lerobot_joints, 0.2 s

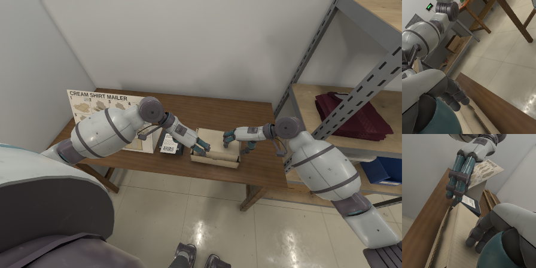R joints 37 34 -45 105 79 -65 -47, 527 0 114, -1 21 -98, 3 98 21, 66, tips 21 15 153, 30 101 155, 6 101 155. L joints 14 53 -22 125 81 -66 -66, 444 187 148, 26 -11 -96, 14 99 -8, 107, tips 22 6 153, 30 -121 154, 5 -121 155. Torso joints 564. Base. Camera 103 24 755, 56 20 -80, 33 -94 0
{"right_j1.pos": 36.7, "right_j2.pos": 34.1, "right_j3.pos": -44.7, "right_j4.pos": 105.2, "right_j5.pos": 79.4, "right_j6.pos": -65.4, "right_j7.pos": -46.6, "right_grip.pos": 55, "right_thumb_x.pos": 21.4, "right_thumb_y.pos": 14.9, "right_thumb_z.pos": 153.4, "right_index_x.pos": 29.7, "right_index_y.pos": 100.9, "right_index_z.pos": 154.6, "right_middle_x.pos": 6.1, "right_middle_y.pos": 100.9, "right_middle_z.pos": 154.6, "left_j1.pos": 13.9, "left_j2.pos": 53.2, "left_j3.pos": -22.0, "left_j4.pos": 124.6, "left_j5.pos": 80.9, "left_j6.pos": -66.3, "left_j7.pos": -65.9, "left_grip.pos": 90, "left_thumb_x.pos": 21.6, "left_thumb_y.pos": 6.0, "left_thumb_z.pos": 153.4, "left_index_x.pos": 29.6, "left_index_y.pos": -121.5, "left_index_z.pos": 154.4, "left_middle_x.pos": 5.2, "left_middle_y.pos": -121.5, "left_middle_z.pos": 154.8, "t1.pos": 564.0, "forward.pos": 0.0, "left.pos": 0.0, "turn_left.pos": 0.0}

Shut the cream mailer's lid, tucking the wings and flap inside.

{"right_j1.pos": 38.3, "right_j2.pos": 33.7, "right_j3.pos": -46.4, "right_j4.pos": 105.3, "right_j5.pos": 77.1, "right_j6.pos": -67.5, "right_j7.pos": -45.3, "right_grip.pos": 54, "right_thumb_x.pos": 21.7, "right_thumb_y.pos": 15.1, "right_thumb_z.pos": 153.4, "right_index_x.pos": 30.2, "right_index_y.pos": 100.2, "right_index_z.pos": 154.6, "right_middle_x.pos": 6.1, "right_middle_y.pos": 100.9, "right_middle_z.pos": 154.7, "left_j1.pos": 10.8, "left_j2.pos": 54.1, "left_j3.pos": -19.6, "left_j4.pos": 125.4, "left_j5.pos": 81.5, "left_j6.pos": -63.1, "left_j7.pos": -64.4, "left_grip.pos": 90, "left_thumb_x.pos": 21.8, "left_thumb_y.pos": 6.0, "left_thumb_z.pos": 153.4, "left_index_x.pos": 29.0, "left_index_y.pos": -121.8, "left_index_z.pos": 154.3, "left_middle_x.pos": 6.0, "left_middle_y.pos": -121.6, "left_middle_z.pos": 154.8, "t1.pos": 563.8, "forward.pos": 0.0, "left.pos": 0.0, "turn_left.pos": 0.0}
